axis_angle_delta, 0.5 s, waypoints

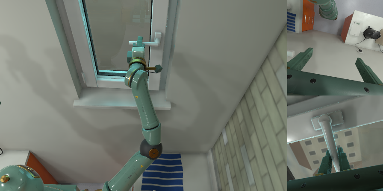R 588 -395 1945, 100 -5 1, 1 1 -100, 17. L 355 242 1808, 0 0 -100, 0 100 0, 110. Camera -194 -404 2605, 60 -1 -80, 1 -100 2

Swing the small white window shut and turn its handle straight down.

right position: 2.0 -0.6 0.4; rotation: 0.24 0.29 0.92 2.6; gripper: 0.0
left position: -0.2 0.0 0.0
